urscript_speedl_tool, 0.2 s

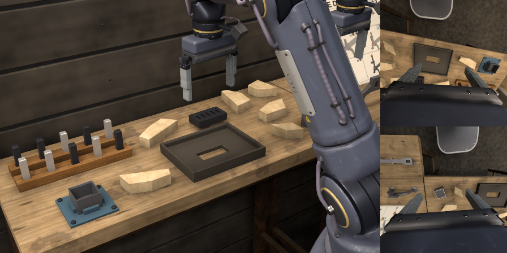R 367 413 1104, 0 100 0, -80 0 -60, 110. L 30 414 953, 0 100 0, -80 0 -60, 110. Base. Camera 644, -1 47 88, 100 3 0

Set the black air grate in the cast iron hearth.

speedl(in_tool([-0.007, 0.002, 0.002, 0.00, 0.00, 0.00]), a=5) # right
rq_move(0) # right
speedl(in_tool([-0.007, 0.002, 0.003, 0.00, 0.00, 0.00]), a=5) # left
rq_move(0) # left
set_base([0.194, 0.027, 0.00])
